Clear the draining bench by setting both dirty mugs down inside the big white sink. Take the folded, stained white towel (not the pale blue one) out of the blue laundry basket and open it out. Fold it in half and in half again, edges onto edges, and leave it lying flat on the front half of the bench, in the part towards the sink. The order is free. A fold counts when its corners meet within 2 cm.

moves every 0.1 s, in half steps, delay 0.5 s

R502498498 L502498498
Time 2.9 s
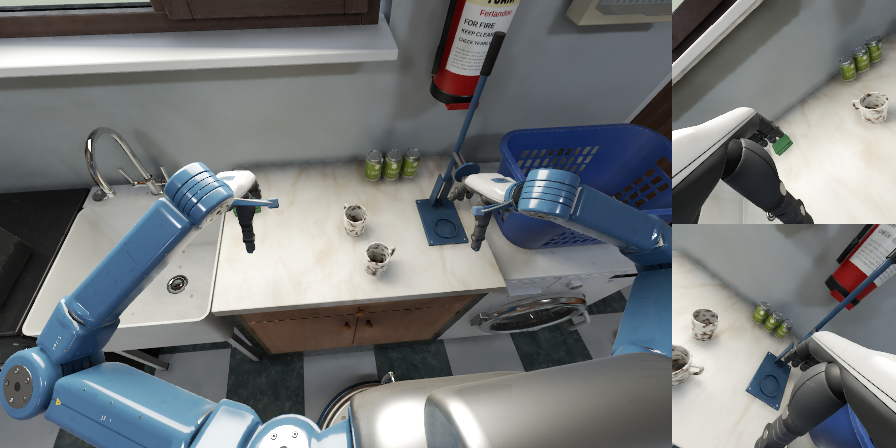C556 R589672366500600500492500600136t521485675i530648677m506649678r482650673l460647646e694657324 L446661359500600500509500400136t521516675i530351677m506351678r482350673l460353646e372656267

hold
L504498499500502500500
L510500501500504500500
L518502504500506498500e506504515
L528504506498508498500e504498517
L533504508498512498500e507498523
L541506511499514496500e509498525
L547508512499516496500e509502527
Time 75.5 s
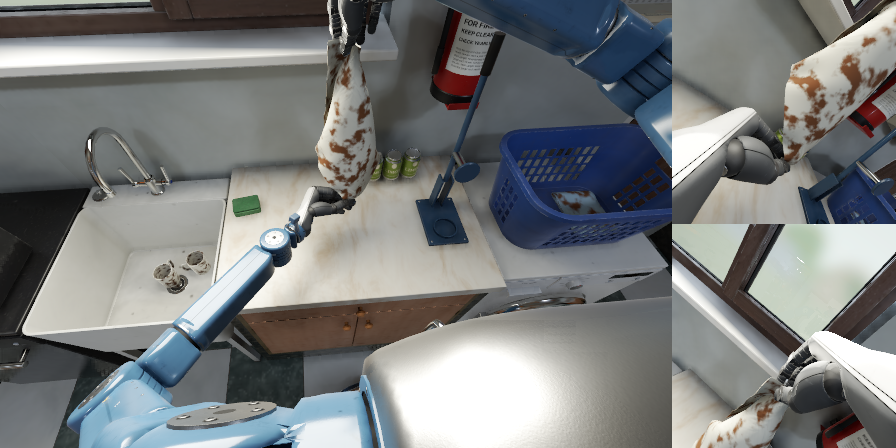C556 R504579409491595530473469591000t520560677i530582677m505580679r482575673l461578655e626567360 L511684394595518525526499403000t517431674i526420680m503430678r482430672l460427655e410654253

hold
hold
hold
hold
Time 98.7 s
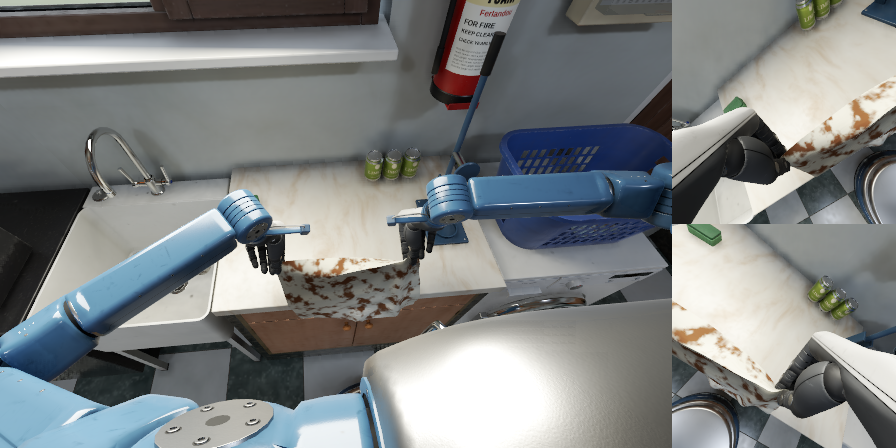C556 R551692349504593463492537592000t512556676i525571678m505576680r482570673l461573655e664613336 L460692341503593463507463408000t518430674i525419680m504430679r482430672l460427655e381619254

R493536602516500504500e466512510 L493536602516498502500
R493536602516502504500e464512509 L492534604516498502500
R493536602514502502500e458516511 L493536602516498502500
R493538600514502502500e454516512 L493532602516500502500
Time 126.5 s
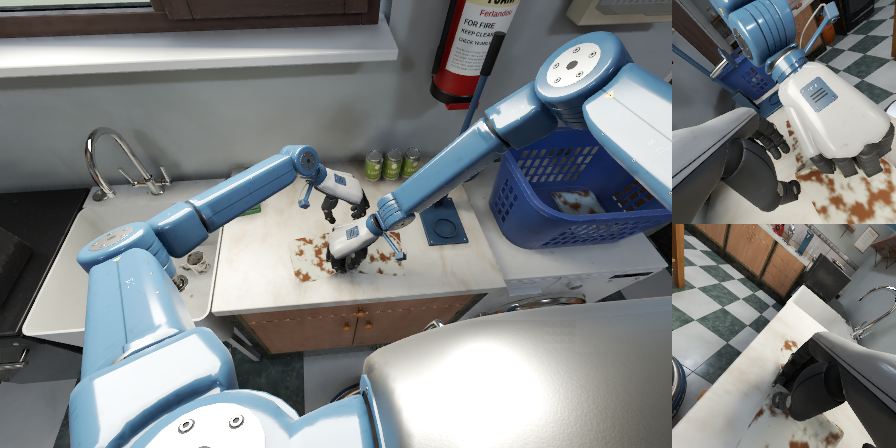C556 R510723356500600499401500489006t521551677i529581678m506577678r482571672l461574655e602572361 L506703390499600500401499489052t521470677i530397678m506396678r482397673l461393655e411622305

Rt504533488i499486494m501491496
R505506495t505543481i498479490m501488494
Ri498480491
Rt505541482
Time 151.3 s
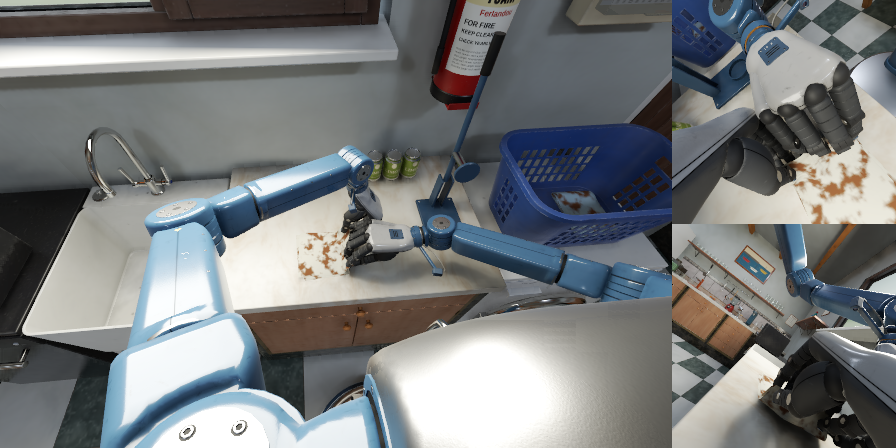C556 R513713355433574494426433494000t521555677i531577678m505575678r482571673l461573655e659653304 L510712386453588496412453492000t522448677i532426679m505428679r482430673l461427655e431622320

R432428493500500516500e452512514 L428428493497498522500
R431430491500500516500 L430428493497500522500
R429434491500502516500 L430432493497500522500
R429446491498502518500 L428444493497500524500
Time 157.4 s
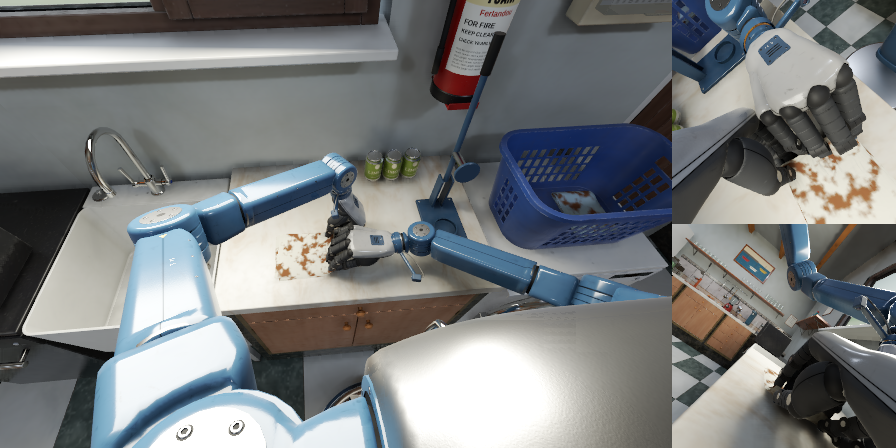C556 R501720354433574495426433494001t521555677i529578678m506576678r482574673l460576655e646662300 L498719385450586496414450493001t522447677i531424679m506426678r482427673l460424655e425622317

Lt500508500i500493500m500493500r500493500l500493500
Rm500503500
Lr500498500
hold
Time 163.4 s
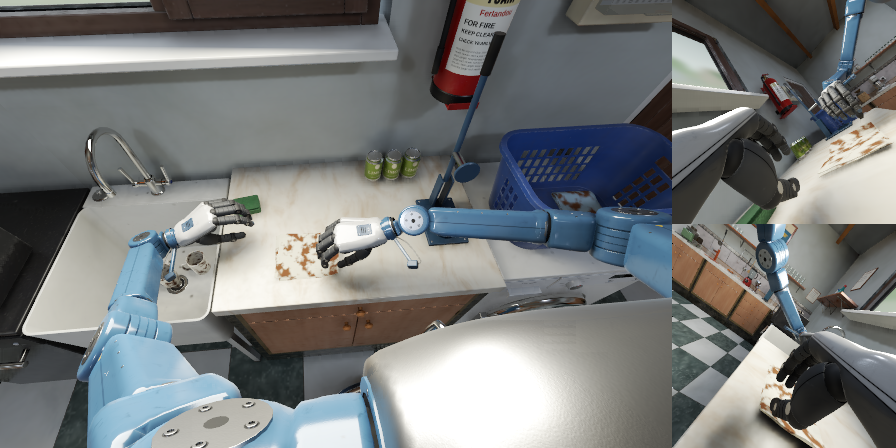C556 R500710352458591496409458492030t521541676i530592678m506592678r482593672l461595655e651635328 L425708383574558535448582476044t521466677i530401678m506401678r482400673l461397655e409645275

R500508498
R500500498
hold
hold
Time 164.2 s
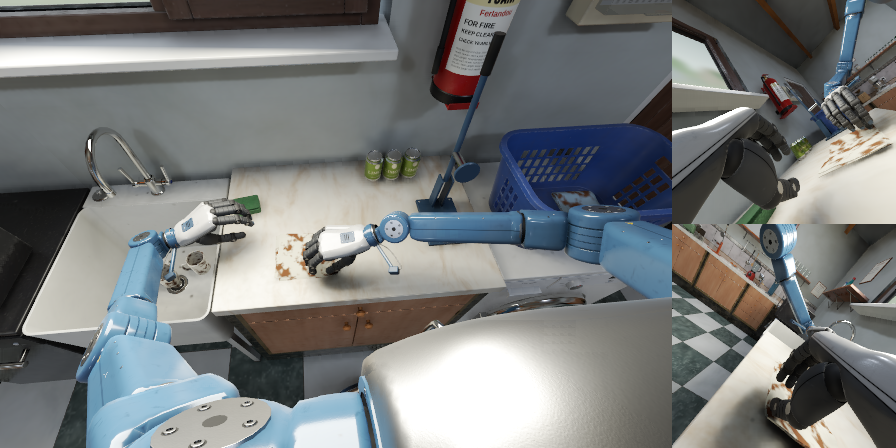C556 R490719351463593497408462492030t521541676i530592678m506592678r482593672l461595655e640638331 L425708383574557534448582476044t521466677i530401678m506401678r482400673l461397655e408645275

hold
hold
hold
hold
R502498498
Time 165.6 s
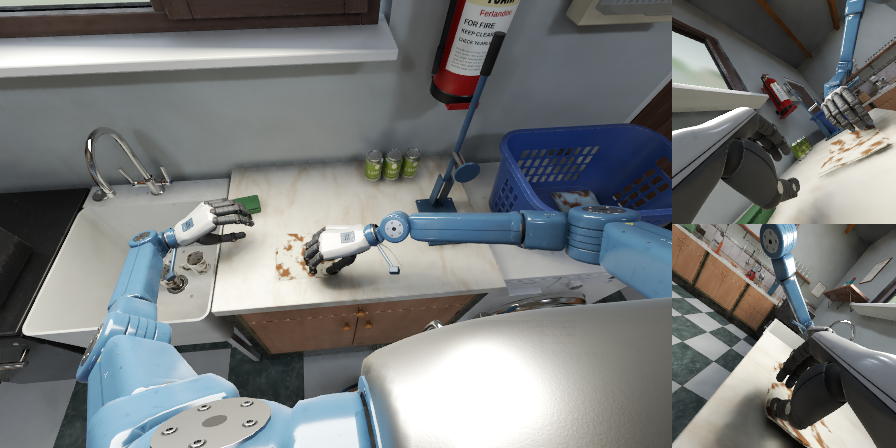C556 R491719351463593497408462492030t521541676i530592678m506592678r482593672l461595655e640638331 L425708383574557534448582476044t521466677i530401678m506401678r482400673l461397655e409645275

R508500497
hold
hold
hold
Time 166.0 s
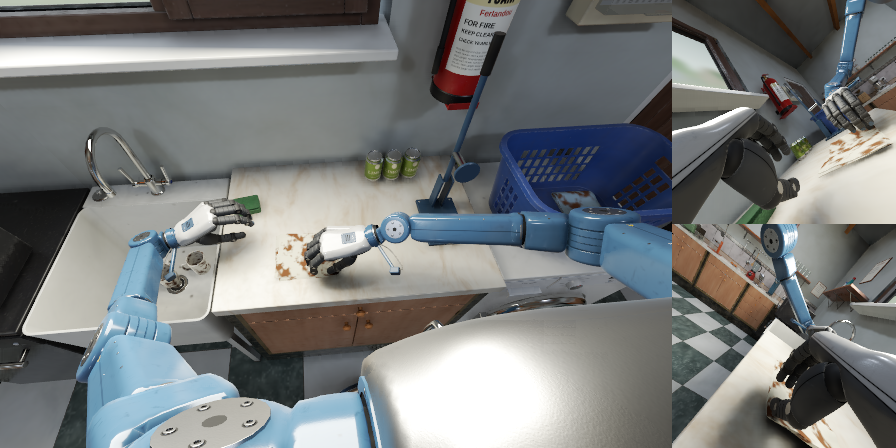C556 R491720351463593497408462492030t521541676i530592678m506592678r482593672l461595655e641638330 L425708383574557534448582476044t521466677i530401678m506401678r482400673l461397655e409645275

R502488498t501498501
R504474501
R504454515501500494500
R505446527500500486500t500501500
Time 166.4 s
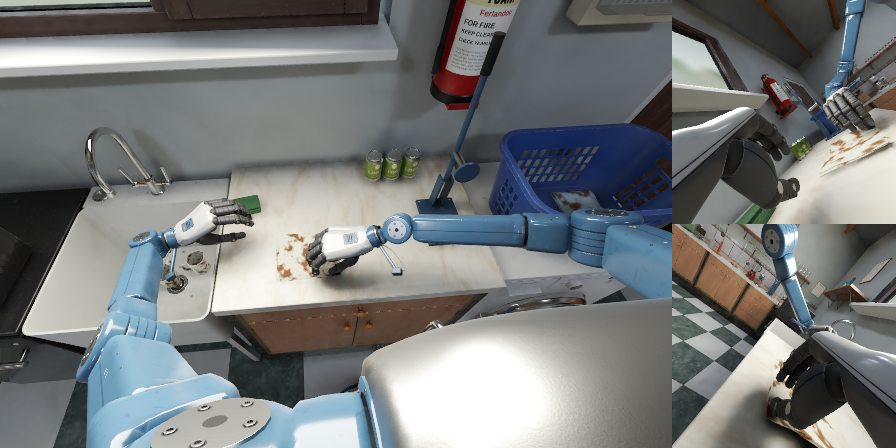C556 R493720351462593497408462492029t521542676i530592678m506592678r482593672l461595655e642639330 L425708383574557534448582476044t521466677i530401678m506401678r482400673l461397655e409645275

R500454546501500476500
R499476554502500468500e443424565
R498486562503500464500
R500490561505500464500
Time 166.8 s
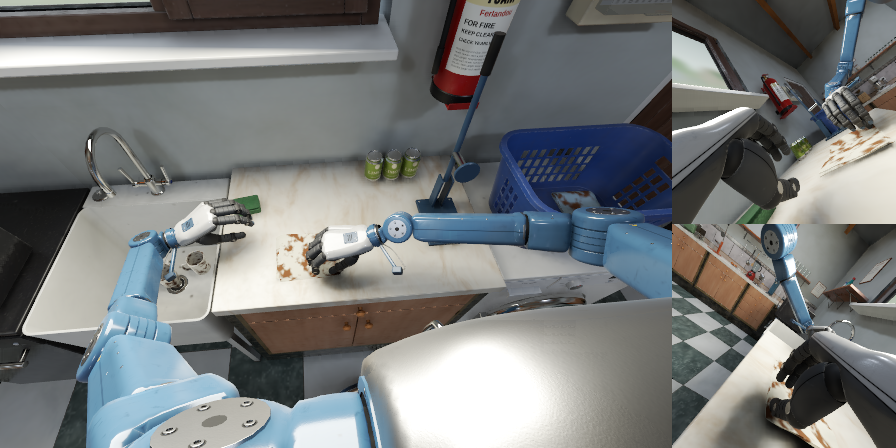C556 R493719351463593497408462492031t521540677i530592678m506592678r482593672l461595655e642638330 L425708383574557534448582476044t521466677i530401678m506401678r482400673l461397655e409645275

R502500547504500470500
R502510534503500476500
R504522519502500486500
R503530508
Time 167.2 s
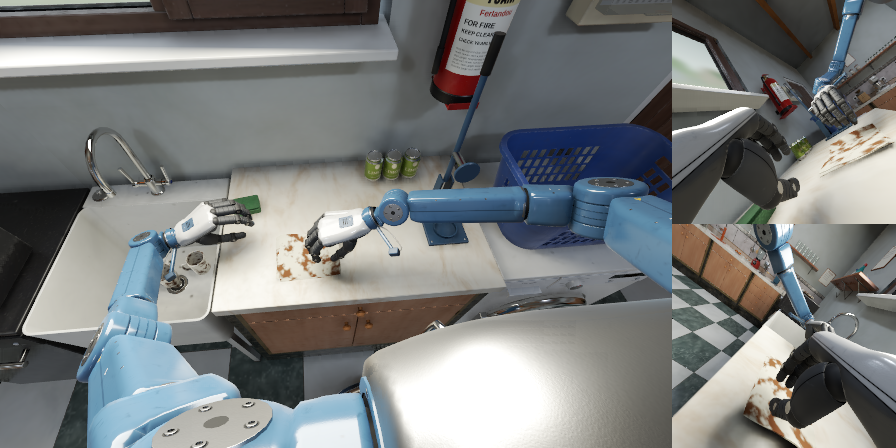C556 R494712358474596497404473492030t522541677i530592678m506592678r482593672l461595655e637624341 L425708383574557534448582476044t521466677i530401678m506401678r482400673l461397655e409645275

R504538499502500498500
R502538498e479520493
R500530498e480516495
R502526498e485516494
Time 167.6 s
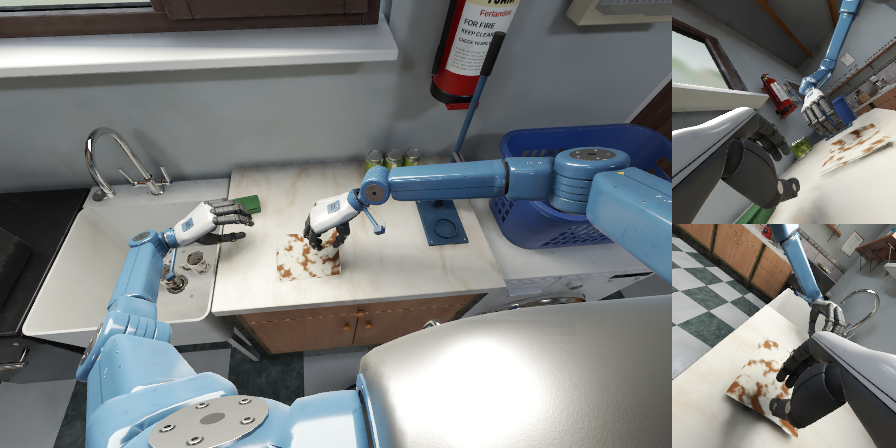C556 R495712370498600499400498492030t522541677i530592678m506592678r482593672l461595655e625615349 L425708383574557534448582476044t521466677i530401678m506401678r482400673l461397655e409645275

R501512496
R503504496
hold
R504500499t499500499
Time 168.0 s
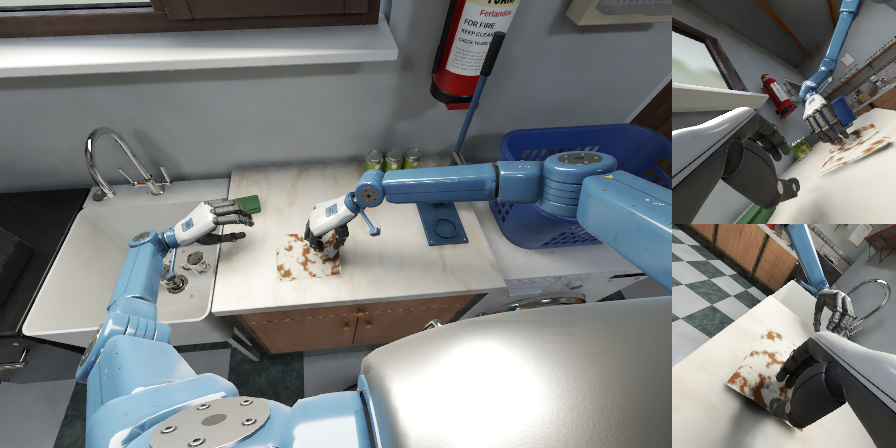C556 R495719372501600499400501492030t522541677i530592678m506592678r482593672l461595655e621618348 L425708383574558534448582476044t521466677i530401678m506401678r482400673l461397655e408645274

R504494499
R504484499
R503466496m500501500
R501450496
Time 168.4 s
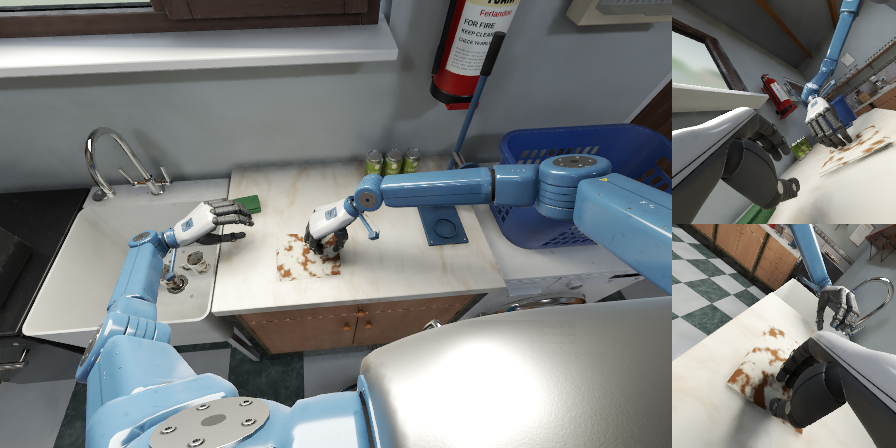C556 R495723372501600500400501492030t522541677i530592678m506592678r482593672l461595655e620619347 L425708383574557534448582476044t521466677i530401678m506401678r482400673l461397655e408645274

R503442496
R504444499e502472512
R504458499m500499500e499478510
R502472498e495486507
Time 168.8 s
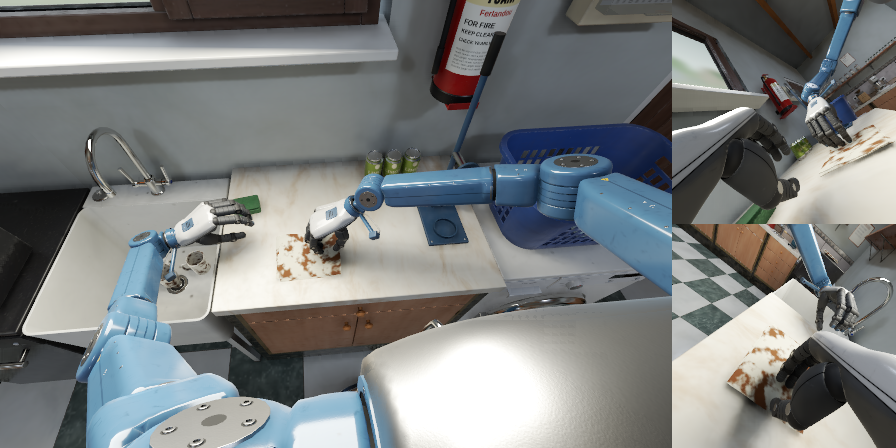C556 R495722372501600500400501492030t521541676i530592678m506592678r482593672l461595655e621619348 L425708383574557534448582476044t521466677i530401678m506401678r482400673l461397655e409645275

R503486496
hold
hold
hold
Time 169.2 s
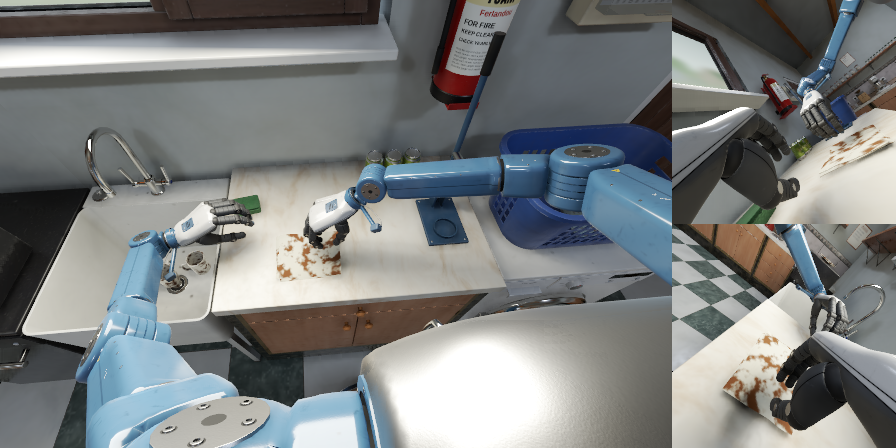C556 R495712372501600500400501492030t521541676i530592678m506593678r482593672l461595655e624613350 L425708383574557534448582476044t521466677i530401678m506401678r482400673l461397655e408645274

R491498493
R478500485
R453502472
R434504461
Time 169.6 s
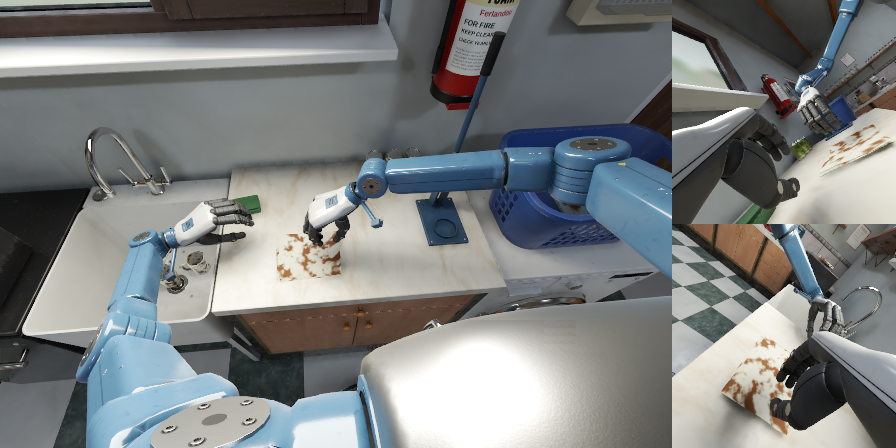C556 R495708372501600500400501492030t521541676i530592678m506592678r482593672l461595655e624611351 L425708383574557534448582476044t521466677i530401678m506401678r482400673l461397655e408645274

R416506449e418514497
R408506446e410512496
R405506443e406514492
R408506446e409518486
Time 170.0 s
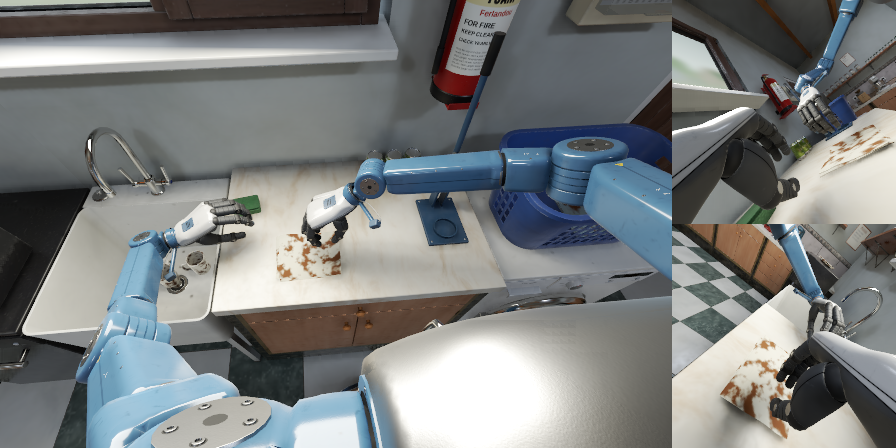C556 R494708371501600500400501492030t521541676i530592678m506592678r482593672l461595655e622611351 L425708383574557534448582476044t521466677i530401678m506401678r482400673l461397655e408645274

R426512452e422520482
R447518461e440522482
R475532473e466526481
R499540480e484528484
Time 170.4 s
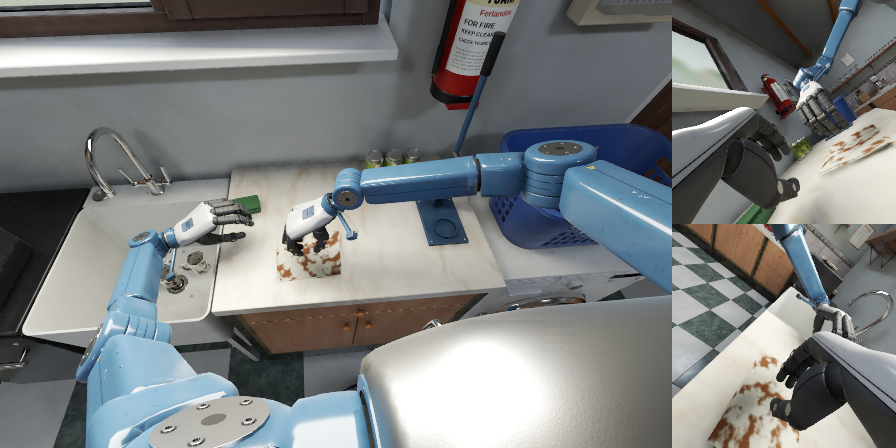C556 R477710362501600499400501492030t521541676i530592678m506592678r482593672l461595655e608614351 L425708383574557534448582476044t521466677i530401678m506401678r482400673l461397655e409645275

R511538489
R511528491
R509520491
R507516491
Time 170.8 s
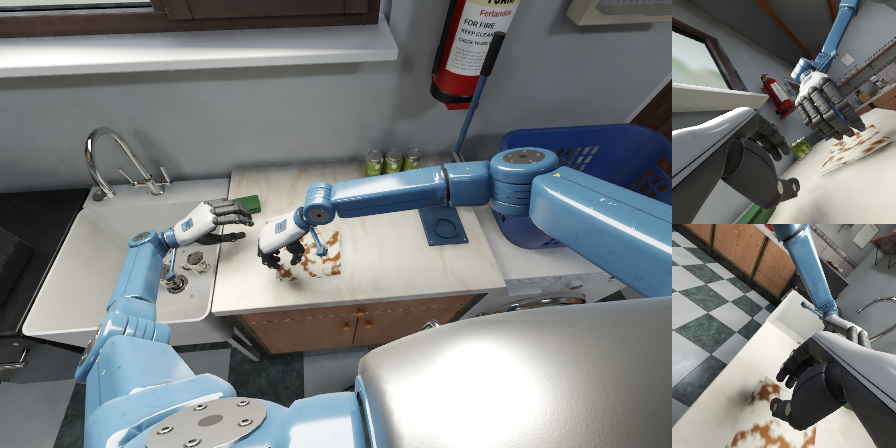C556 R462712354502600500400502492030t521541676i530592678m506592678r482593672l461595655e593617348 L425708383574557534448582476044t521466677i530401678m506401678r482400673l461397655e408645274

R507508495
Rr500499500l500499500
Rt501504500i500498500m500499500r500495500l500496500
Rt501508498i499496499r500495500l500495500
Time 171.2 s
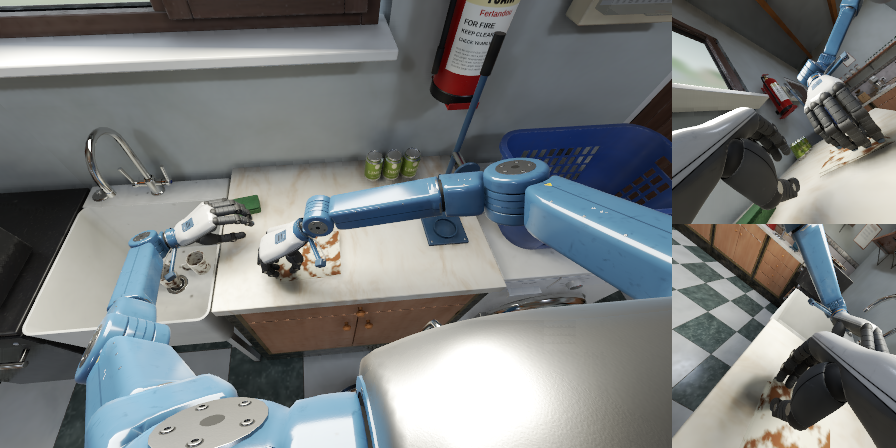C556 R461721351501600500400501492030t521541676i530592678m506592678r482593672l461595655e592621345 L425708383574558534448582476044t521466677i530401678m506401678r482400673l461397655e408645274

Rt501509498i499495499m500497500r500496500
Rt501505499i500498500r500497500l500497500
Rt500499500m500499500
Rt500497501r500498500l500498500
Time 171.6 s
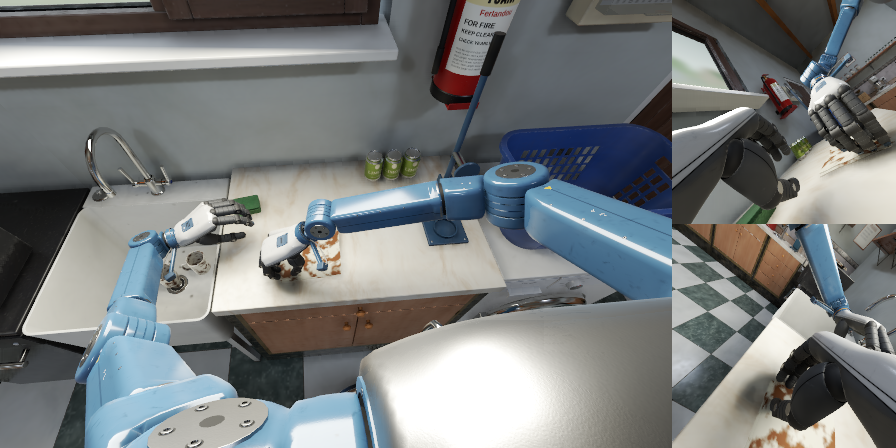C556 R461723350501600500400501492030t521541676i530592678m506591677r482593672l461595655e593622345 L425708383574557534448582476044t521466677i530401678m506401678r482400673l461397655e408645274

Ri500501500
Rt500497501
hold
Rm500501501
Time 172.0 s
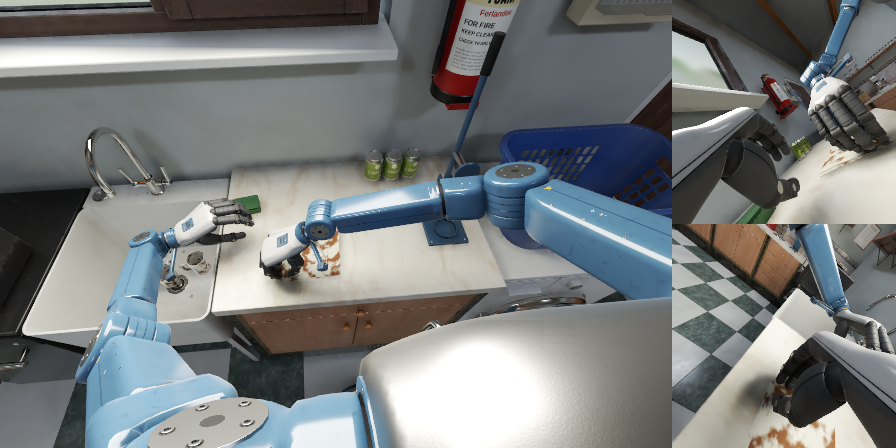C556 R461723350501600500400501492018t522549674i529588677m506588677r482587673l461590655e593622345 L425708383574557534448582476044t521466677i530401678m506401678r482400673l461397655e408645274

Rt500499501i500501501 Lt500501500m500499500l500499500
R504490497t500498501i500502501r500502500l500502500 L503492496t500504500i500496500m500496500r500496500l500496500
R504476497t500498501m500503501r500505500l500505500 L503488494500500502500t500508500i500493500m500492500r500492500l500492500
R512450498t500494500i500505500m500506500r500510500l500510500 L503484494499500504500t500510500i500490500m500490500r500490500l500490500
R524428501500502500500t500491500i500509500m500509500r500512500l500512500e525462523 L503482492497502504500t500511500i500490500m500490500r500490500l500490500
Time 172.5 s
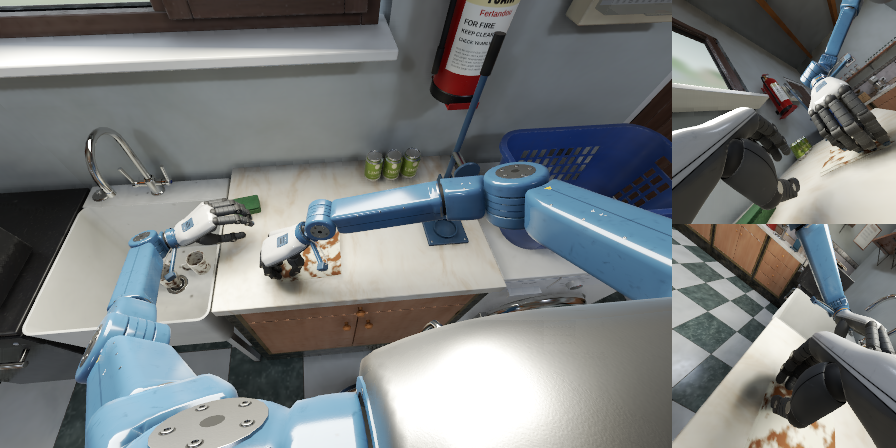C556 R461723350501600500400501492022t522545676i530589677m506588677r482585673l461588655e593622345 L425708383574557534448582476044t521466677i530401678m506401678r482400673l461397655e408645274

R550420505500508500500t500489500i500511500m500511500r500512500l500512500 L503474492497502506500t500511500i500490500m500490500r500490500l501493500
R576426508498514500500t500489500i500511500m500511500r500511500l500511500 L503466492497502508500i500493500l500494500
R595434510498516500500t500489500i500510500m500511500r500511500l500511500 L503460490497502510500
R599436513498516500500t500489500i500510500m500510500r500511500l500511500 L504458488497502510500
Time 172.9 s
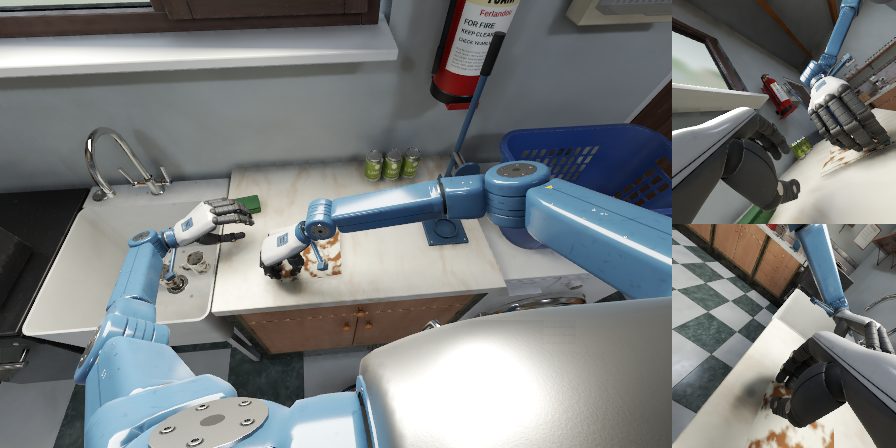C556 R462722350501600500400501492025t522543677i530590678m506589678r482586672l461589655e594622345 L425707383574558534448582476049t521469677i530398678m506398678r482397673l461394655e408645273

R599440511498516498500t500489500i500510500m500510500r500511500l500509500e594466508 L501454490497504510500
R597440513498518498500t500492500i500508500m500508500l500507499e590464504 L498452488496504512500
R595440512498516498500m500504500e591464500 L500448488496504512500
R597440513498516498500l500502500e592466494 L500446486496504512500e466464483
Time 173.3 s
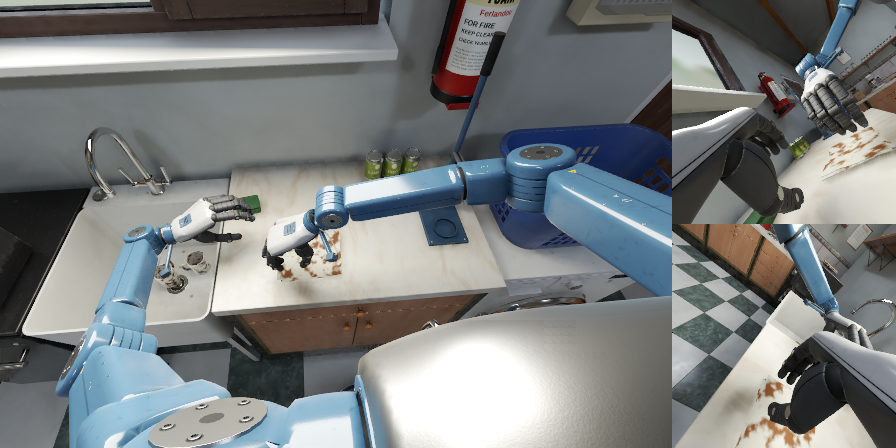C556 R468709351500600501400500495047t522533677i530601678m506601678r482601673l461604655e606614350 L425704382572561532445579475077t521482677i530385678m506385678r482384673l461382655e404643268

R597440511498516498500e590464490 L502450488496504512500
R599438513498518498500e589462485 L501456490497502510500
R599440511498518498500e587458483 L503462490497502508500
R597440511498516498500e585460479 L503464490497502508500
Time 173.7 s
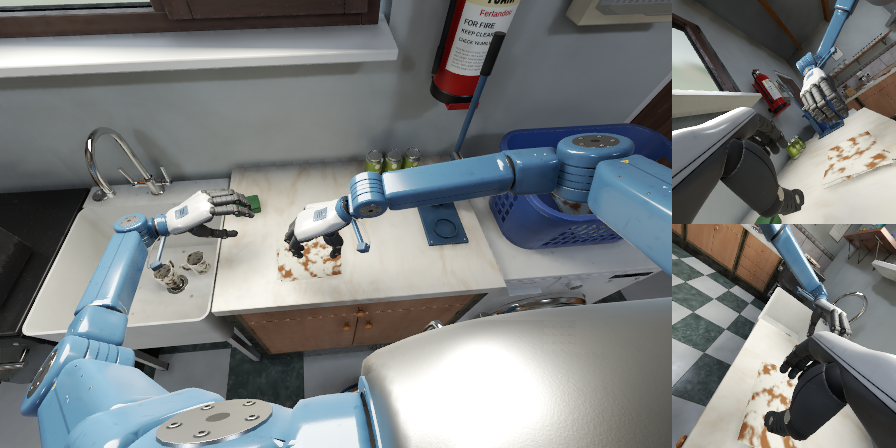C556 R489695353499600501400499509077t521518677i530615678m506616678r482617673l461619655e627609351 L425695380568568528437573474080t521484677i530383678m506383678r482382673l461379655e397639262

R589442512498514498500e576460478 L501468492497502506500
R581450511498514498500 L501478494497502504500
R562464506498510498500 L501484496500502502500
R540476503498506498500 L503486496500502502500
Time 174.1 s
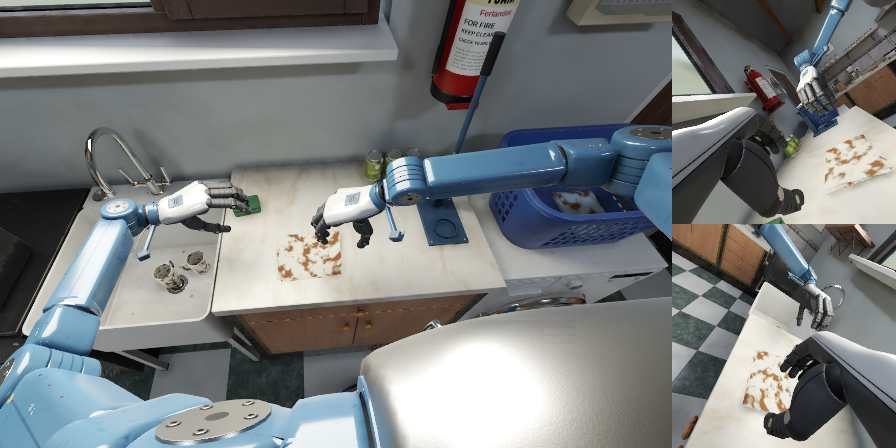C556 R508682356499600501402499521080t521516677i530617678m505617678r482617673l461621655e647602348 L424686378562575524430566473080t521484677i530383678m506383678r482382673l461379655e390631257

R518486500
hold
hold
hold
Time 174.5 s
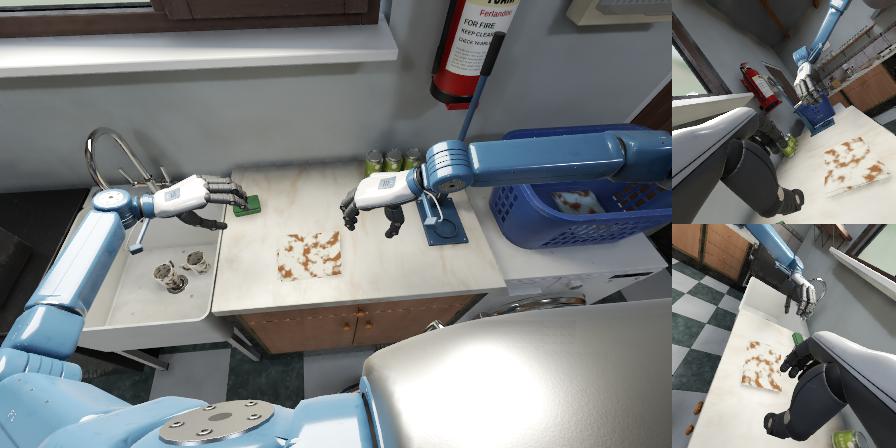C556 R526671359499600501405499532080t521516677i530617678m505617678r482617673l461621655e665595343 L424681376559578522427563473080t521484677i530383678m506383678r482382673l461379655e387627255

L503496496
hold
hold
R504500497 L504496497
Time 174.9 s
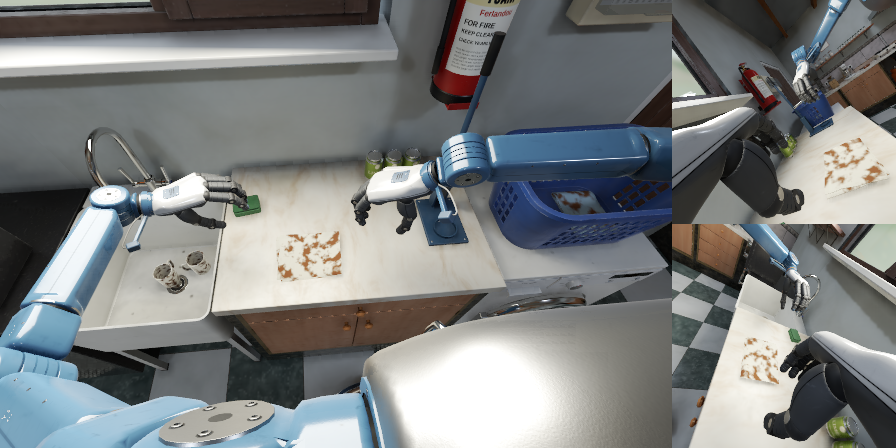C556 R531668359499600500406499534080t521516677i530617678m505617678r482617673l461621655e670593341 L424679376558579521426562473080t521484677i530383678m506383678r482382673l461379655e386626255

hold
hold
L502496498
R502498498
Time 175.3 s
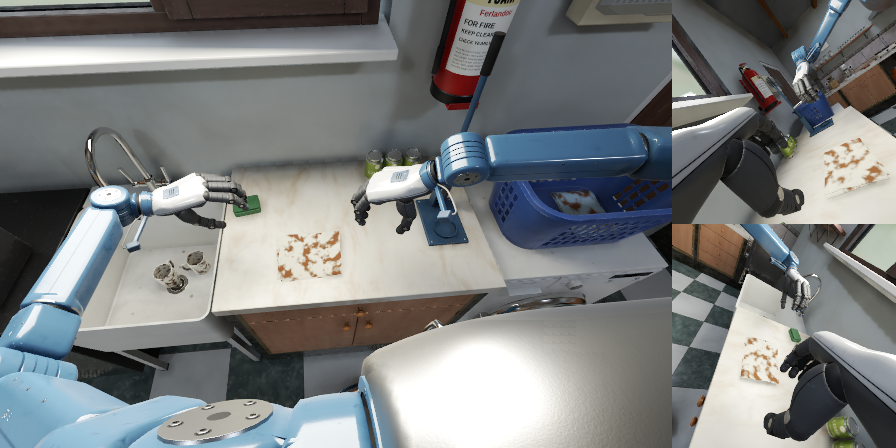C556 R531668359500600500406500534080t521516677i530617678m505617678r482617673l461621655e669593341 L424679376558578521426562473080t521484677i530383678m506383678r482382673l461379655e386626255

hold
hold
hold
hold
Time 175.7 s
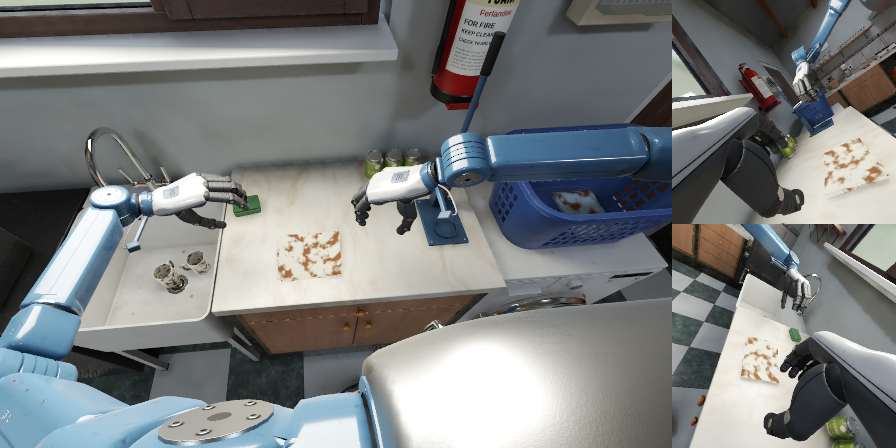C556 R531668359500600500406500534080t521516677i530617678m505617678r482617673l461621655e670593341 L424679376558578521426562473080t521484677i530383678m506383678r482382673l461379655e386626255

hold
hold
hold
hold
hold
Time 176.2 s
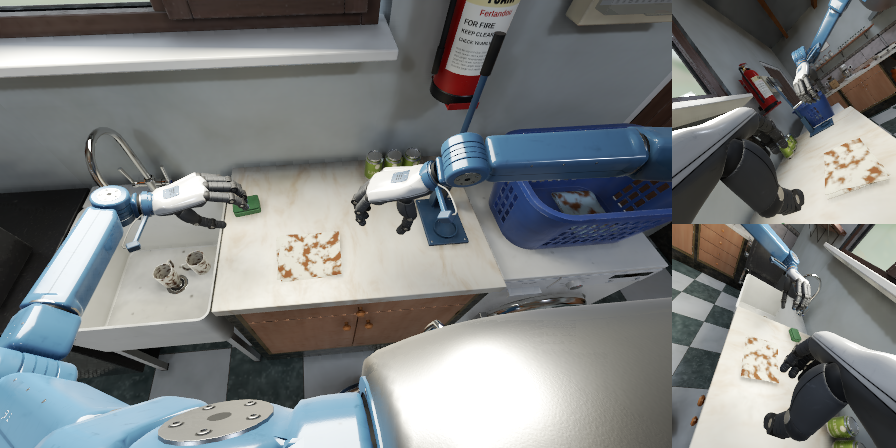C556 R531668359500600500406500534080t521516677i530617678m505617678r482617673l461621655e670593341 L424679376558578521426562473080t521484677i530383678m506383678r482382673l461379655e386626255

hold
hold
hold
hold
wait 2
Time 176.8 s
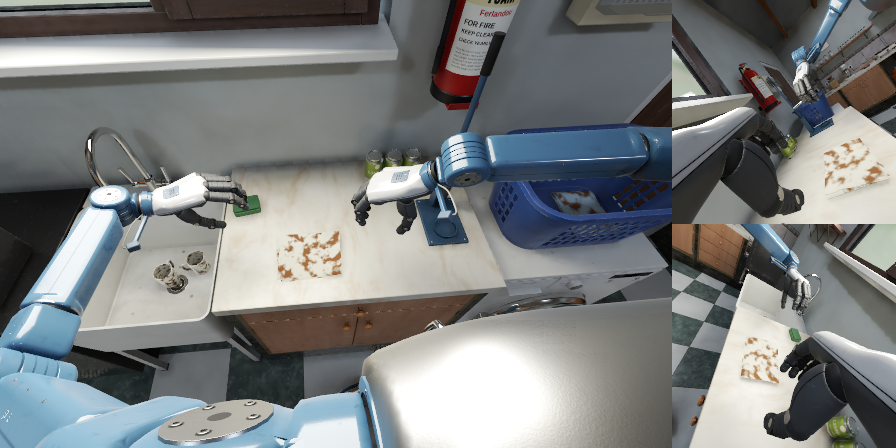C556 R531668359500600500406500534080t521516677i530617678m505617678r482617673l461621655e670593341 L424679376558578521426562473080t521484677i530383678m506383678r482382673l461379655e386626255

hold
hold
hold
hold
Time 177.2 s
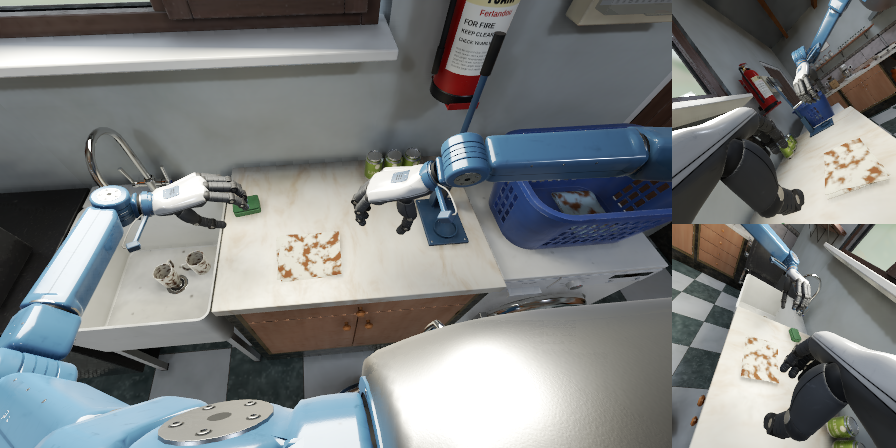C556 R531668359500600500406500534080t521516677i530617678m505617678r482617673l461621655e670593341 L424679376558578521426562473080t521484677i530383678m506383678r482382673l461379655e386626255

done
